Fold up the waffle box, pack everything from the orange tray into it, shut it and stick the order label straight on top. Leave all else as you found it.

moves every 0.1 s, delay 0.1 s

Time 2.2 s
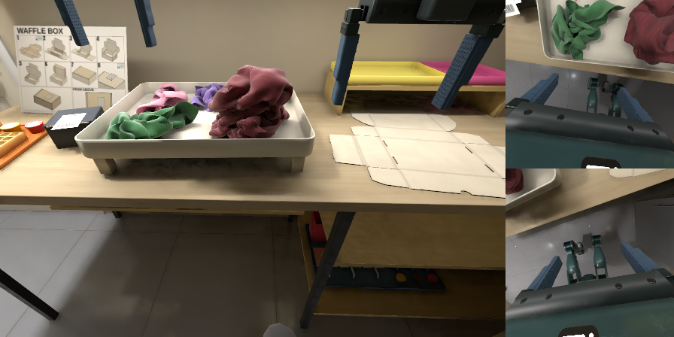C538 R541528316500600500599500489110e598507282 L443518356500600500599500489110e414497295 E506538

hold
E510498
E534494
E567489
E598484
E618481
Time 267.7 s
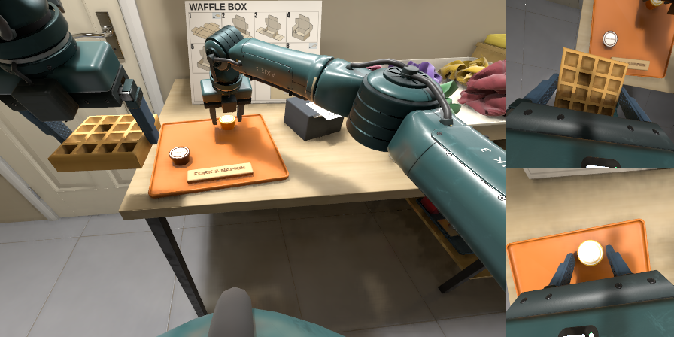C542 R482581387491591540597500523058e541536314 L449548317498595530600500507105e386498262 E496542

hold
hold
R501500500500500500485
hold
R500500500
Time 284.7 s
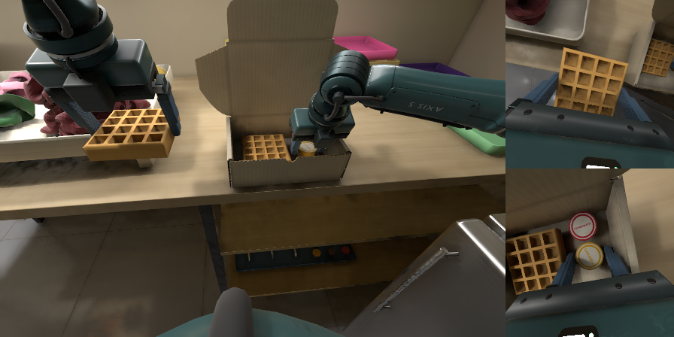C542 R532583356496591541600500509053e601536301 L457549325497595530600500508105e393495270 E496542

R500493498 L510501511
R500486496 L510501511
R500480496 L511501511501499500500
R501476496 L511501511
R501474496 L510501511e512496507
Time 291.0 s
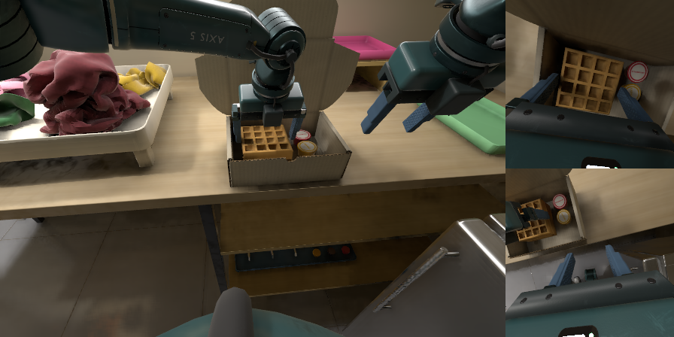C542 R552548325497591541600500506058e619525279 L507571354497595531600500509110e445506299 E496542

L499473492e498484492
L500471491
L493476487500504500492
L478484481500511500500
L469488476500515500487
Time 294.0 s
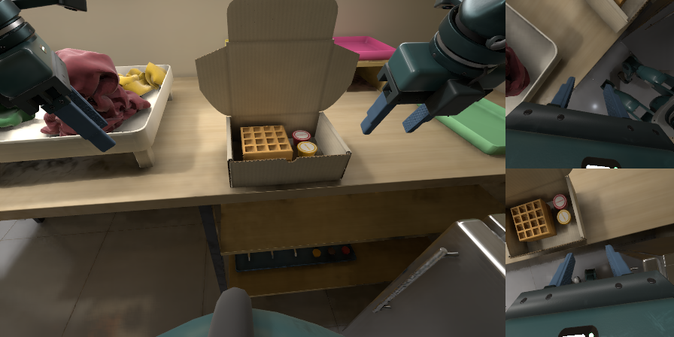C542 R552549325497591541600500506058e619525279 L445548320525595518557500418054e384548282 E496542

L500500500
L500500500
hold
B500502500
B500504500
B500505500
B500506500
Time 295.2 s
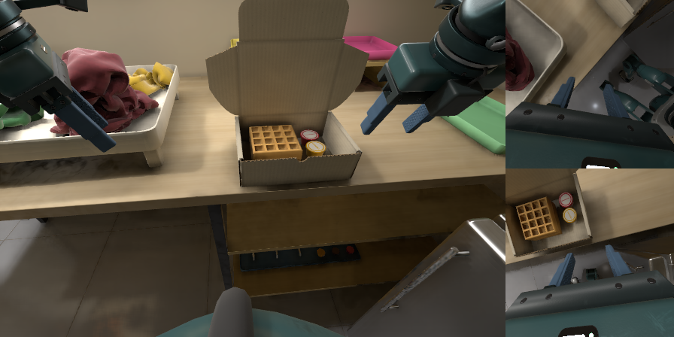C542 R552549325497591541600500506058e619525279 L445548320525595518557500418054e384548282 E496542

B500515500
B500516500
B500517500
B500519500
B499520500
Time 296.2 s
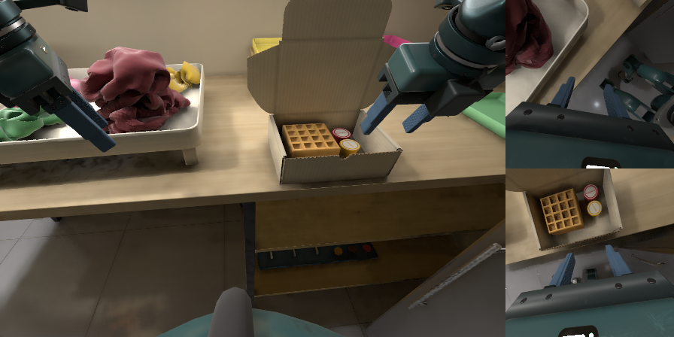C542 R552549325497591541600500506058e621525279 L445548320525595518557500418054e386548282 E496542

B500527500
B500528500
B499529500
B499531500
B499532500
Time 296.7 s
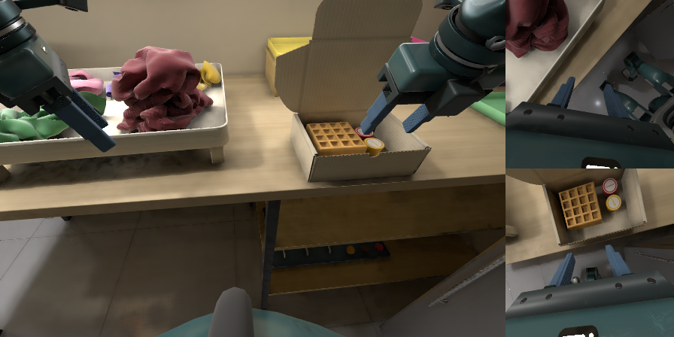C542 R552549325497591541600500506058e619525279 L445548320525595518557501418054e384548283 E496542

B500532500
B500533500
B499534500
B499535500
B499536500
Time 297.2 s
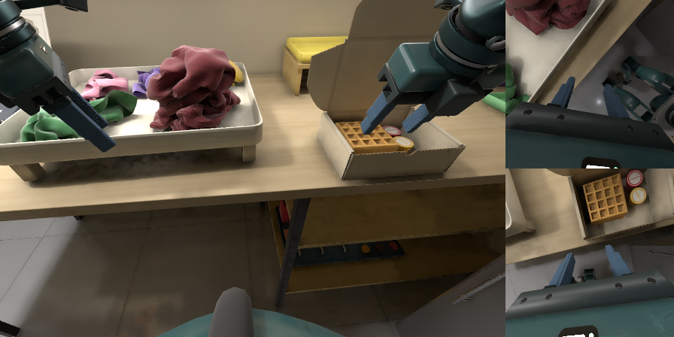C542 R552549325497591541600500506058e619525279 L445548320525595518557501418054e384548283 E496542

B500536500
B500537500
B499537500
B499538500
B499539500
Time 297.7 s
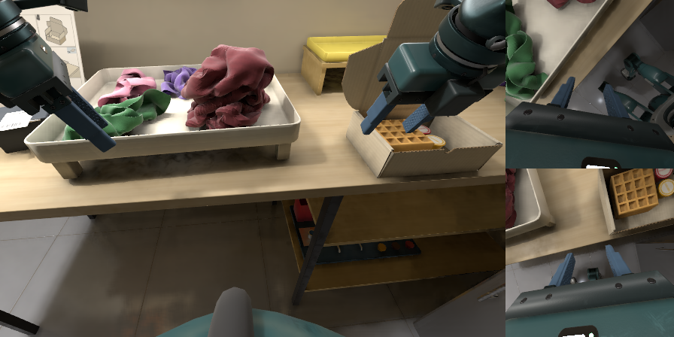C542 R552549325497591541600500506058e619525279 L445548320525595518557501418054e384548283 E496542

B499540499
B499539499
B499540500
B499540500
B500541500
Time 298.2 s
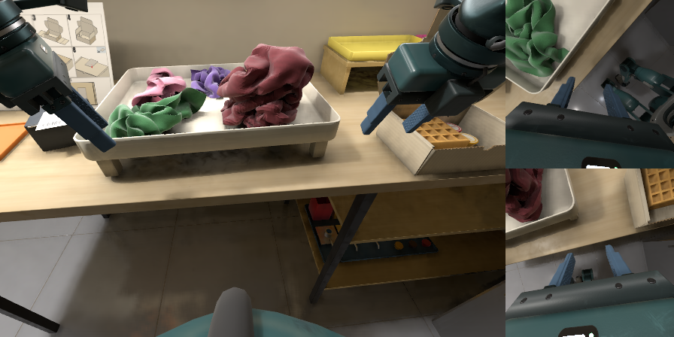C542 R552549325497591541600500506058e619525279 L445548320525595518557500418054e384548282 E496542

B500540500
B499540500
B499541500
B499541500
B499541500
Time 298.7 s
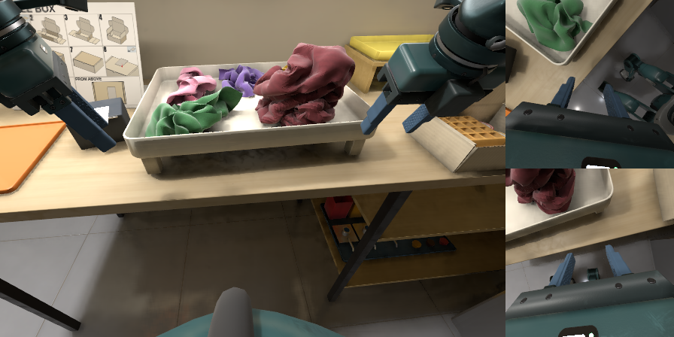C542 R552549325497591541600500506058e620525279 L445548320525595518557500418054e384548282 E496542

B499541500
B499541500
B499540500
B499540500
B499540500
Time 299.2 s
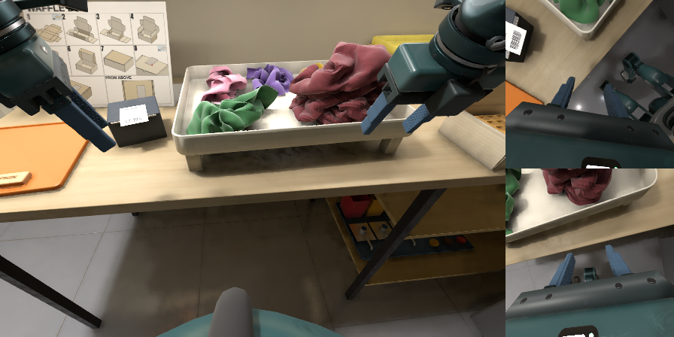C542 R552549325497591541600500506058e622525280 L445548320525595518557500418054e386548283 E496542

B500540500
B500539500
B499539500
B499538500
B499537500
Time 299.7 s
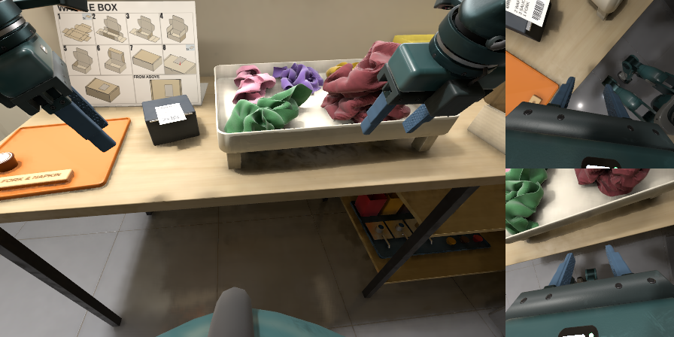C542 R552549325497591541600500506058e620525280 L445548320525595518557501418054e384548283 E496542

B499537500
B499536500
B500536500
B500536500
B499535500
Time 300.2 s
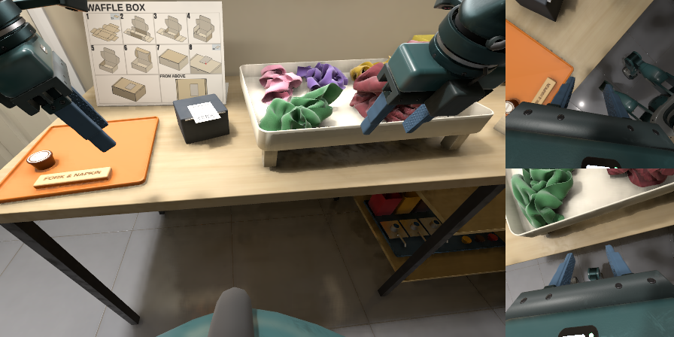C542 R552549325497591541600500506058e621525280 L445548320525595518557500418054e386548283 E496542

B499534500
B499532500
B500532500
B500531500
B499530500
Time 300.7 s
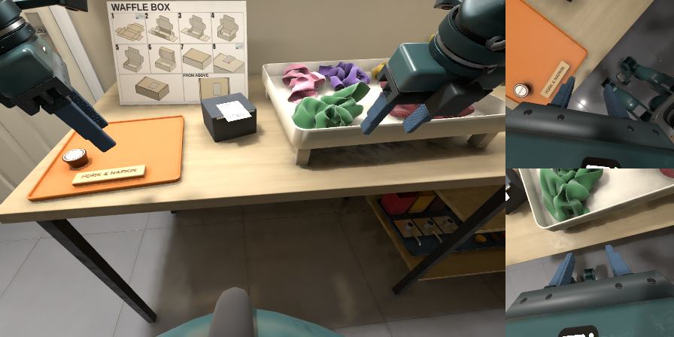C542 R552549325497591541600500506058e621525280 L445548320525595518557501418054e386548283 E496542

B499529500
B499527500
B500526500
B500525500
B500524500
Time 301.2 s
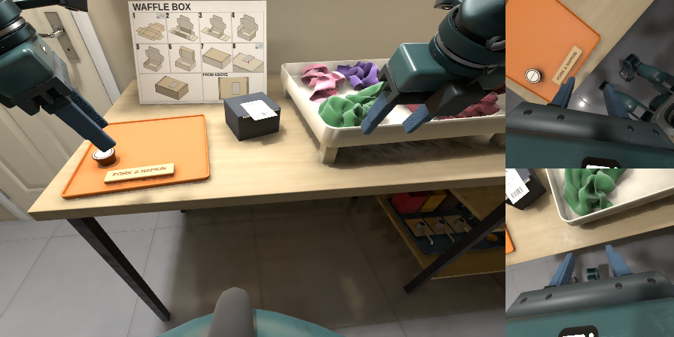C542 R552549325497591541600500506058e619525279 L445548320525595518557500418054e384548282 E496542

B499523500
B499522500
B499521500
B500519500
B500518500
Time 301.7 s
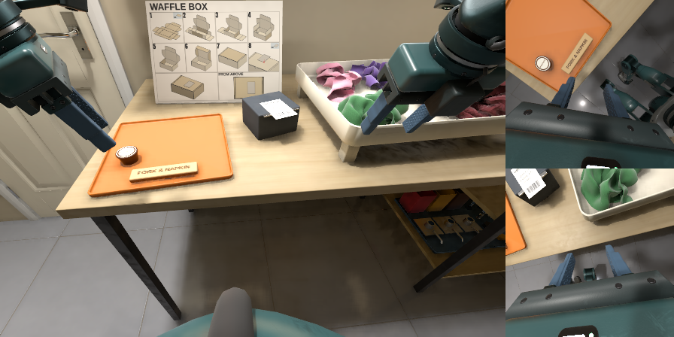C542 R552549325498591541600500506058e620525279 L445548320526595518557500418054e384548282 E496542

B500517500
B500515500
B500513500
B500513499
B499511500
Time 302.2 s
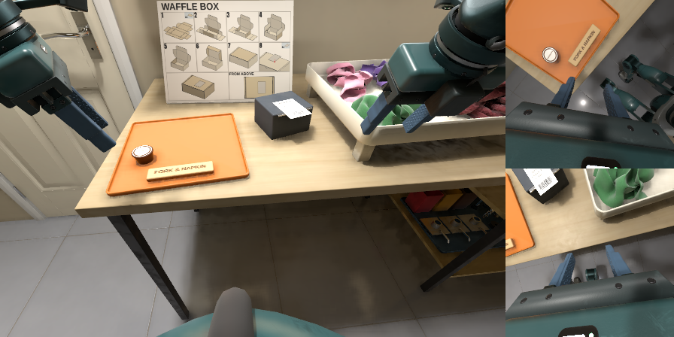C542 R552549325497591541600500506058e619525279 L445548320525595518557500418054e384548282 E496542

B499510500
B500508500
B500507500
B500505500
B500503500
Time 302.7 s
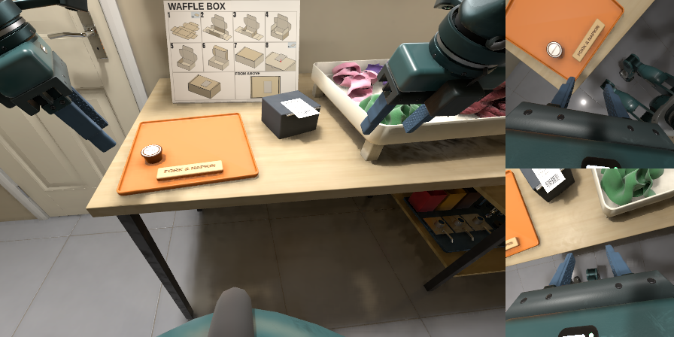C542 R552549325497591541600500506058e620525279 L445548320525595518557500418054e385548282 E496542

B500502500
hold
hold
hold
L500501501500499500504
L499504508501493499500e496497496
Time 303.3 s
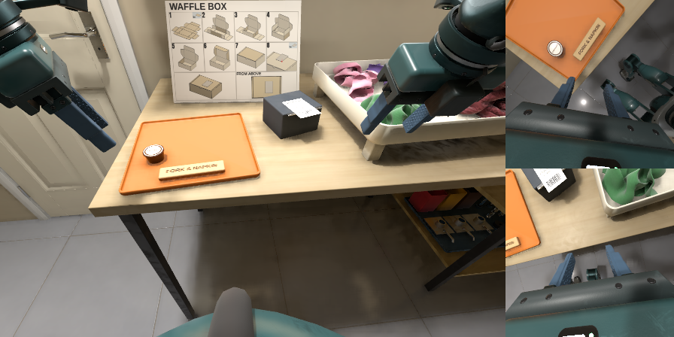C542 R552549325497591541600500506058e619525279 L445548320525595518557500418054e384548282 E496542

L498508515502487499500e493495493
L498510519502484499500e494493493
L499510519502483498500e494492493
L499511518502484498500e495492494
R498501500499501500503 L498511518502484498500e496494496
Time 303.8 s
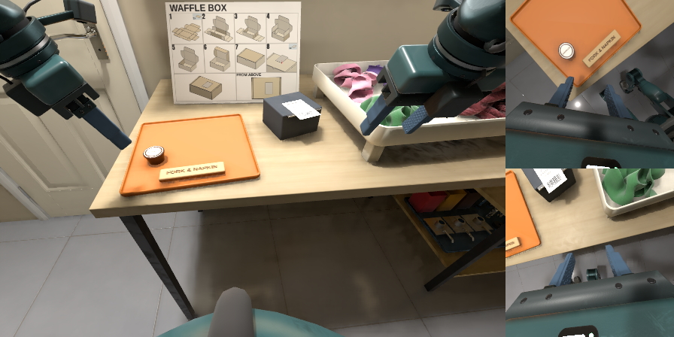C542 R552549325497591541600500506058e620526279 L445554328522594527576501435058e381545279 E496542

R488501501498507501500 L498509519503483498500
R476502502497514501493 L498509519503484498500
R471502504496517501500 L498509519502484498500
R470503503495517501490e470483527 L498511518502484499500
R470503503495518501500e469477521 L500514516501486499500
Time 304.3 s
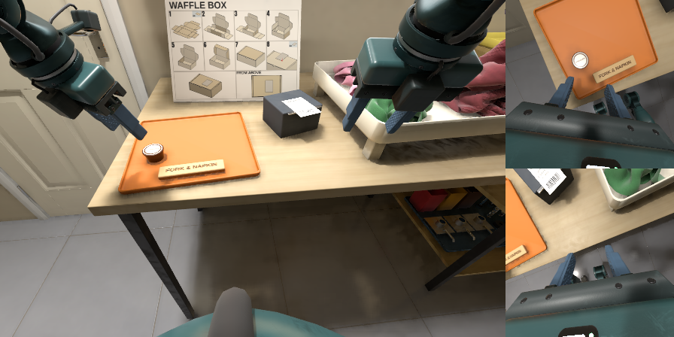C542 R542549326504593536599501486050e608519291 L444558339515592537592500462058e382544280 E496542

R470503503496518501500 L500518514501488500500
R471503503496517501500e469482515 L500520514500489500500
R471503503496517502496e469479511 L500518514500489500500
R471503503496517502500 L500518513500489500500
R473503503496516502500 L500517512500489500500
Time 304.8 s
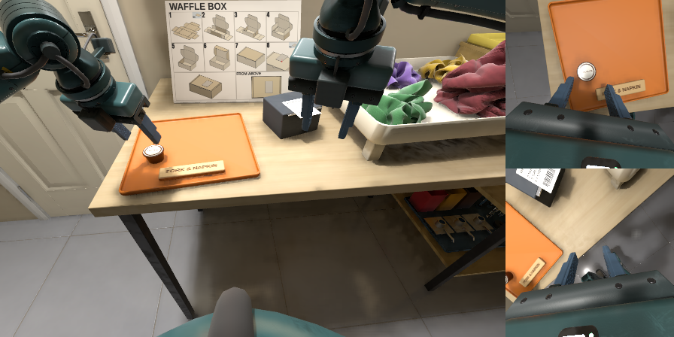C542 R525551328512596525588501453046e590509300 L443568347506592539599500484058e385548284 E496542

R483502502497510501500 L500512508
L500503503501498500500
R500500499
hold
hold
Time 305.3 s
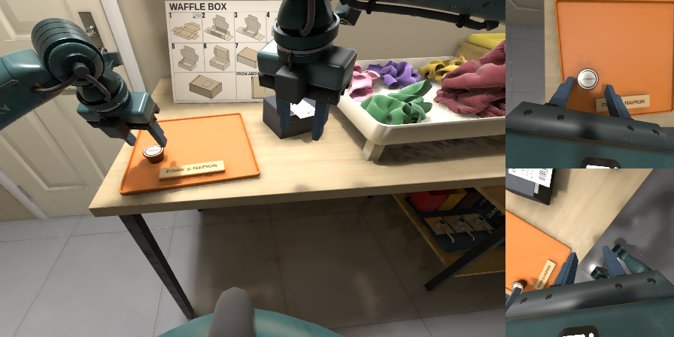C542 R520552329514597520582500443046e585509302 L444572350503591540600500492058e386549285 E496542

hold
L500505501
L499510502
L499511503
L499511504
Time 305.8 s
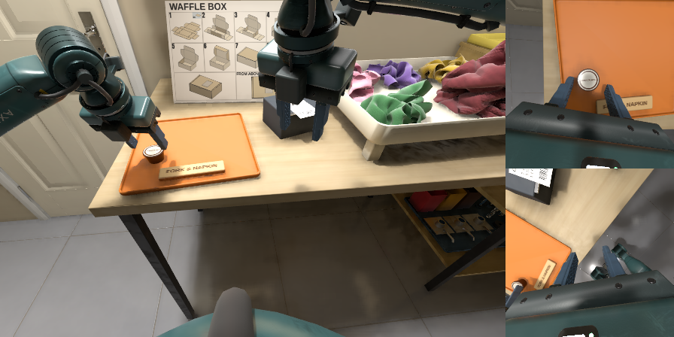C542 R520552329514597520582500443046e585509302 L443575350503591540600500492058e386550284 E496542

L500512505
L500513505
L501513505
L501512505
L500507504
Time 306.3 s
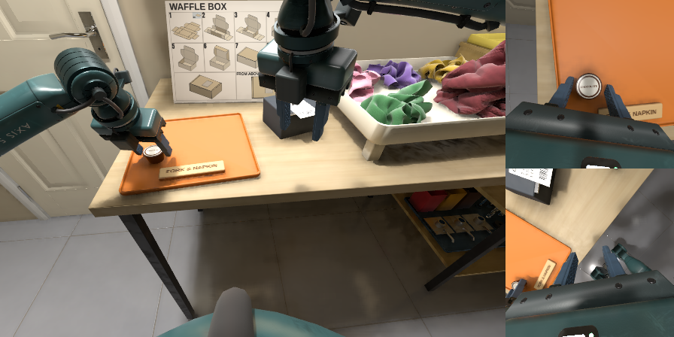C542 R520552329514597520582500443046e585509302 L443582353503591540600500492058e387553284 E496542

hold
L500500500
L500500499500500500485
hold
L500500500
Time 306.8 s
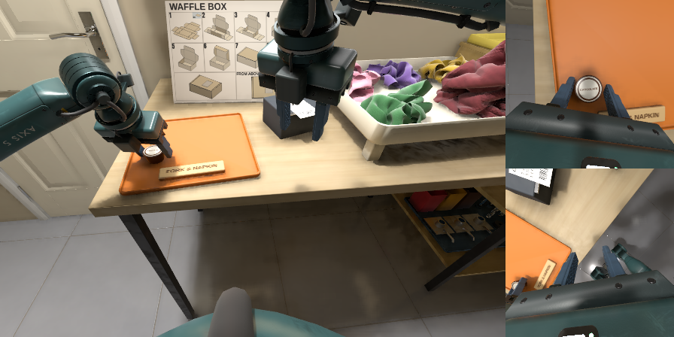C542 R520552329514597520582500443046e585509302 L443583353503591540600500492047e387554284 E496542

hold
hold
L500500500500500500496
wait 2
L500495500
L500489499
L498482496
L496477493
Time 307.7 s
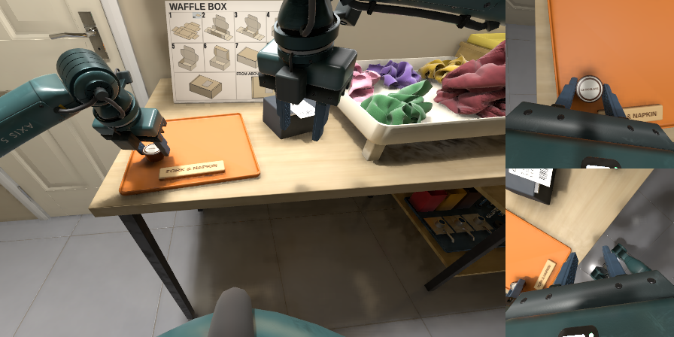C542 R520552329514597520582500443046e585509302 L443581353503591540600500492046e387553284 E496542

L495474491
R498500500500501500500 L495475489
R489503503500505501500e489496503 L491478482499498500500
R478507505499510501500 L487480474500497500500
R473508506498512502500 L485482469500497500500
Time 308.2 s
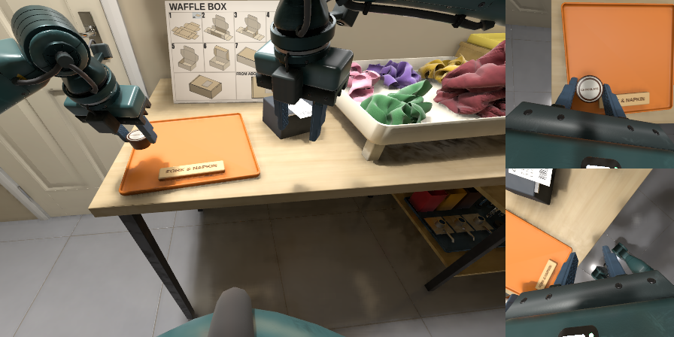C542 R516553330514597519579500439046e580508304 L439567346502592540600500494046e382546280 E496542

R473508506498512502500 L485482469499496500500
R473507506499512502500 L486481469499496500500
R473507505499512502500e485501503 L487481469500496500500e486486479
R473507505499512502500 L487481469500496500500
R472508506499512501500 L486481469499496500500
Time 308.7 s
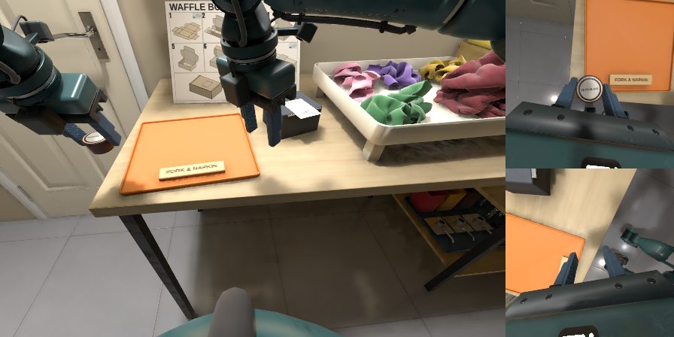C542 R502557333514598512563501422046e565509308 L432557328499591541600500501046e375541270 E496542

R472508507499512502500 L485481469499497500500e488485475
R473507506499512502500 L487482471499497500500
R473507505499512502500 L493489482
R473508506499512502500 L498497495
R476512506499510502500
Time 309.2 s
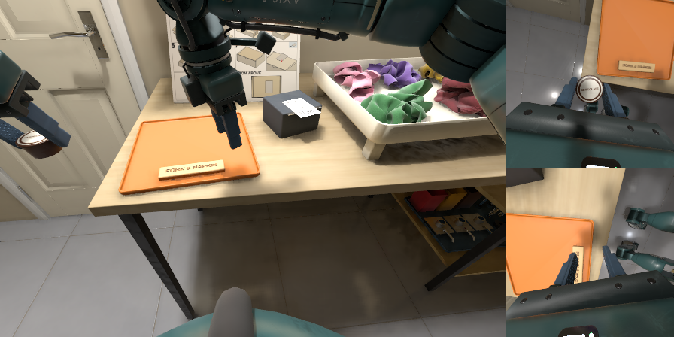C542 R488560336514599507545500411046e552511309 L426548315497591540600500506046e371535261 E496542

R480515504500507502500 L500500500
R481516504500506501500
R481517504500507501500
R481516504500507501500
R481516504500507502500
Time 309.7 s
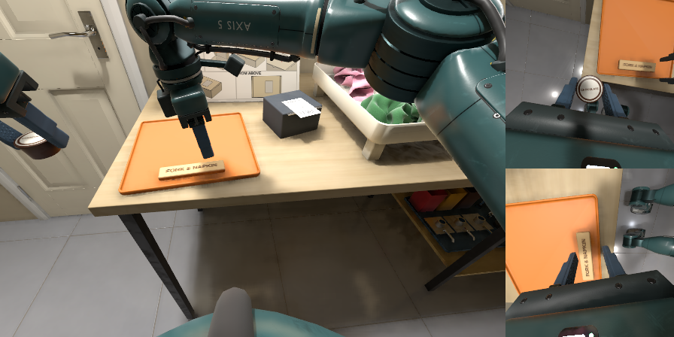C542 R475569339512599503529500404046e537517309 L426548315497592540600500506046e371535261 E496542

R481516504500507502500
R483516503500506501500
R490509502
R496503501
hold
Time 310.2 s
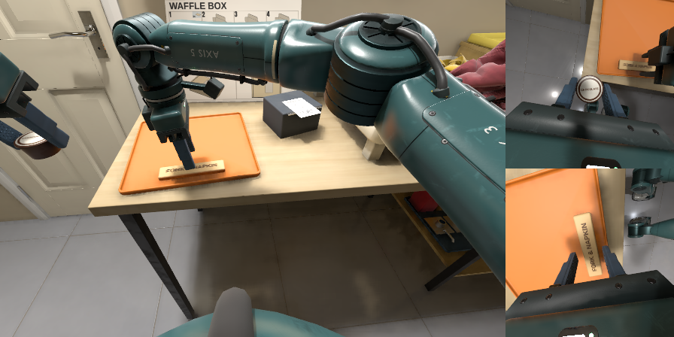C542 R467576340511599502520500402046e530522308 L426548315497592540600500506046e371535261 E496542

hold
R500505500500500500503
R500510500
R500513500
R501512500500500500495
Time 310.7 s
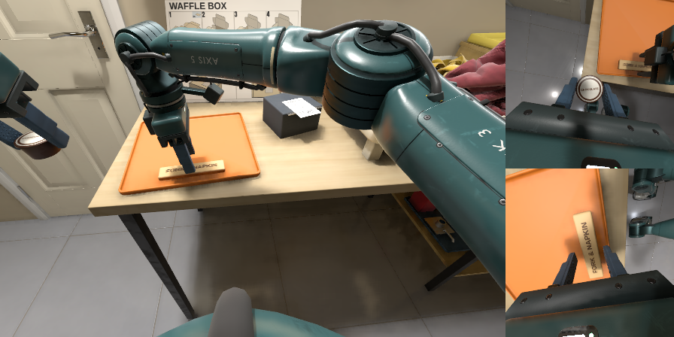C542 R467580340511599502520500402049e530524309 L426548315497592540600500506046e371535261 E496542

R501509500
R500507500
R500506500
R501506500
R501504500
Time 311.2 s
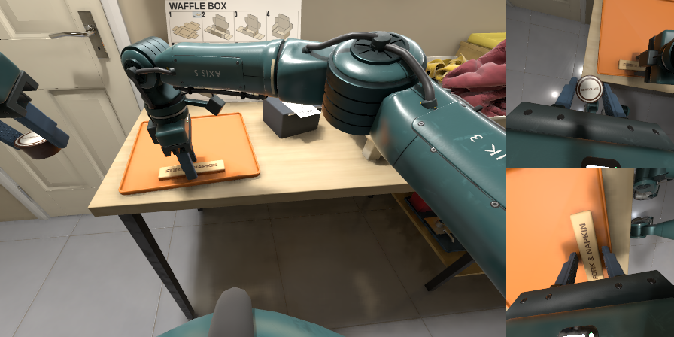C542 R467584340511599502520500402044e530526309 L426548315497592540600500506046e371535261 E496542

hold
hold
R500500500500500500484
hold
hold
hold
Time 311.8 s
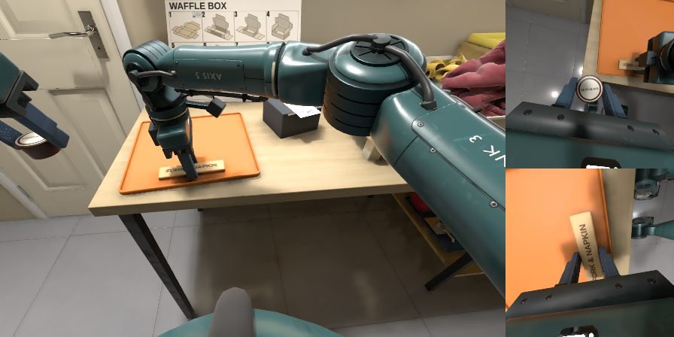C542 R467584340511599502520500402033e530526310 L426548315497592540600500506046e371535261 E496542

hold
hold
R500500500500500500495
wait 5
R500494500
R501488499
R504484498
R508482496
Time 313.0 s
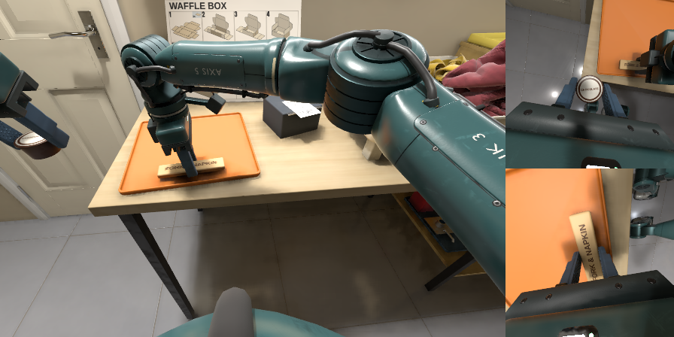C542 R468581340511599502520500402033e532524309 L426548315497592540600500506046e371535261 E496542

R510482495
R510482495
R510482495
R511482495
R519484495500494500500
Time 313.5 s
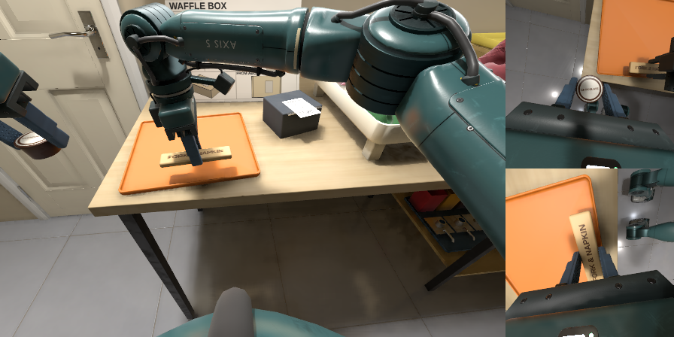C542 R472572338511599502520500402033e537519310 L426548315497592540600500506046e371535261 E496542

R528486494500488500500
R532486494500486500500e536488501
R533487494499485500500
R533487494499485500500
R533487494499485499500
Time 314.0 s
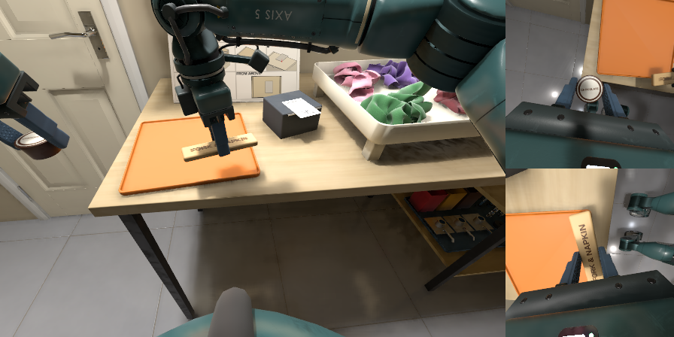C542 R487564335509599505540501408033e554513310 L426548315497592540600500506046e370535261 E496542

R533486494500485499500
R533487493500486500500
R532487493500486500500
R532487494499485499500
R533487494499485499500
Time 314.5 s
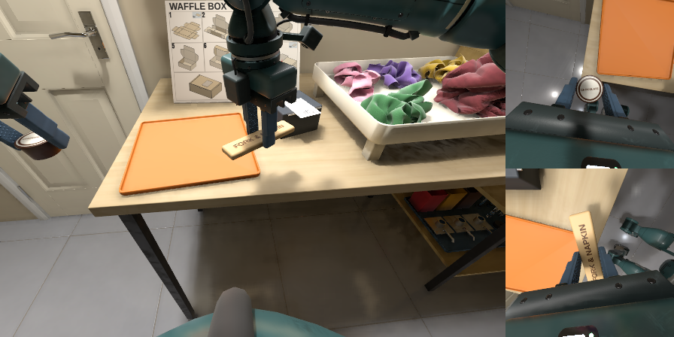C542 R507556330508599508566501425033e576511306 L426548315497592540600500506046e370535261 E496542

R533488494500486500500e532498488
R535491495500485500500
R537496495500484500500
R538498496500484500500
R538498496499484499500
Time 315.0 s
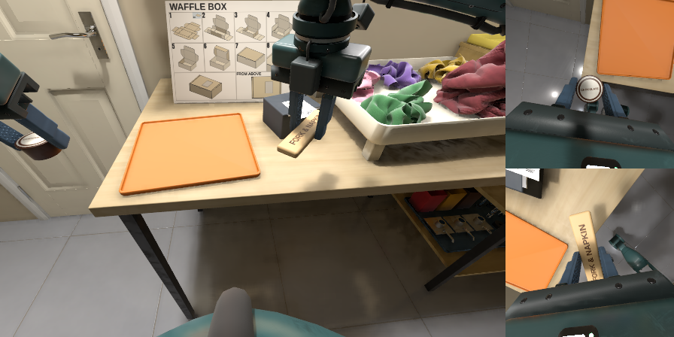C542 R524552328505599510583501445033e591512300 L426548315497592540600500506046e370536261 E496542

R539497496499484499500
R539497496500484500500
R539497496500484500500e530509477
R538497496500484499500
R538497496500483499500
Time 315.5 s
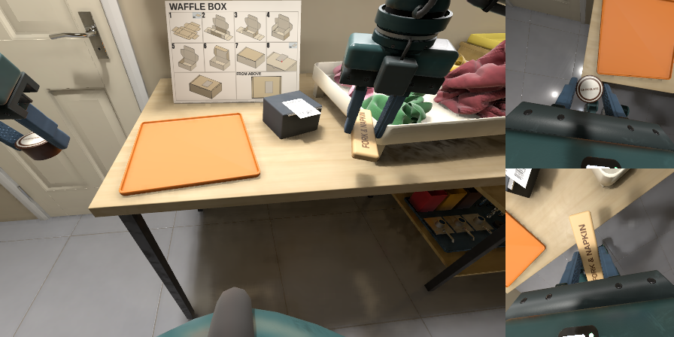C542 R545550325502599511596501473033e609519290 L426548315497592540600500506046e370536261 E496542

R538498496500483500500
R538497497500484500500
R536497497500485499500
R522498498500491499500
hold
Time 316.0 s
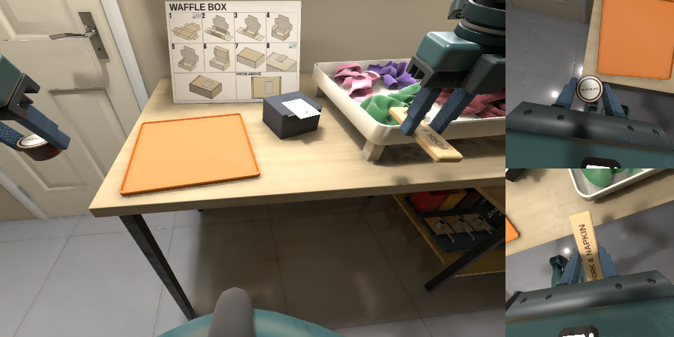C542 R566549323499599511600500503033e621526277 L426549315497592540600500506046e370536261 E496542

hold
hold
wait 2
R500500500
B500498500
B500496500
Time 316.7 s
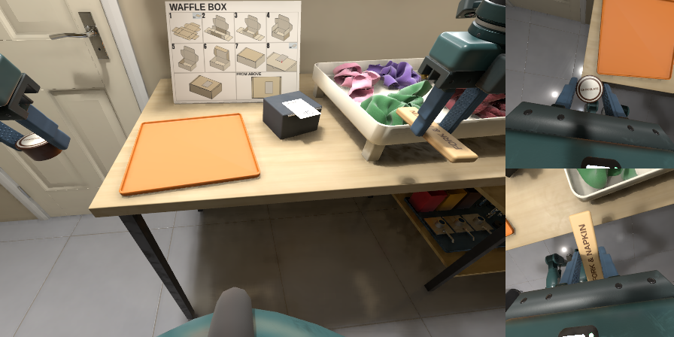C542 R568549323500599511600500506033e622526276 L426549315497592540600500506046e371536261 E496542

B500495500
B500494500
B500493500
B500491500
B500490500
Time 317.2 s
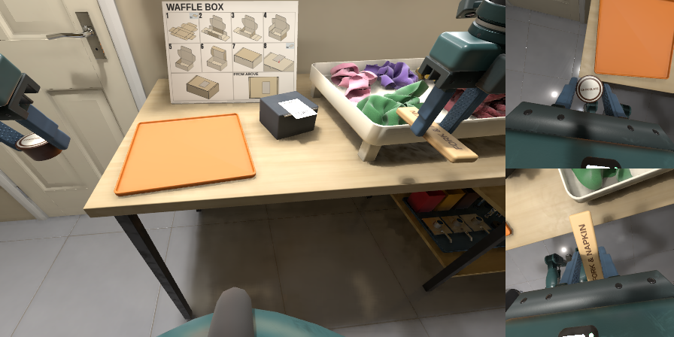C542 R568549323500599511600500506033e623526276 L426549315497592540600500506046e371536261 E496542

B501488500
B501487500
B500486500
B500485500
B500483500
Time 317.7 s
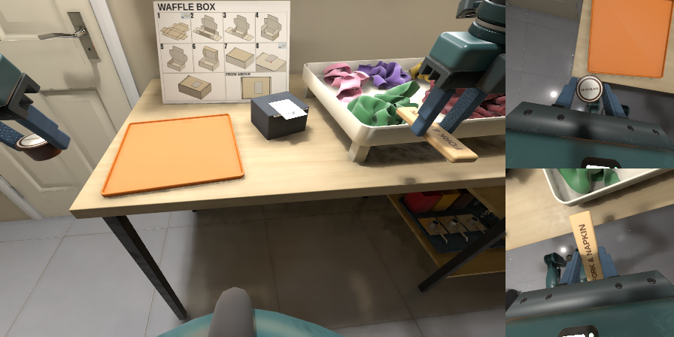C542 R568549323500599511600500506033e623526276 L426549315497592540600500506046e371536261 E496542

B501482500
B501481500
B500480500
B500478500
B501477500
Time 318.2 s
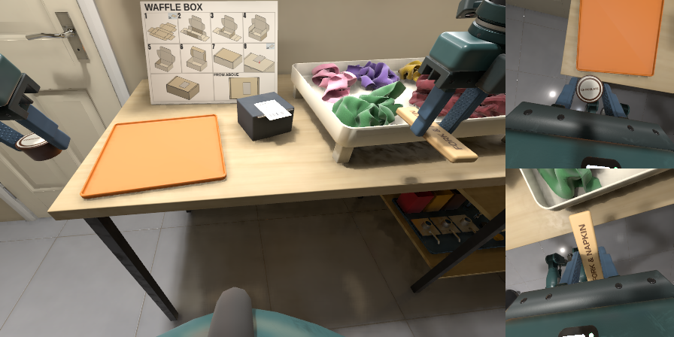C542 R568549323500599511600500506033e622526275 L426549315497592540600500506046e370536261 E496542

B501476500
B500475500
B500474500
B501473500
B501472500
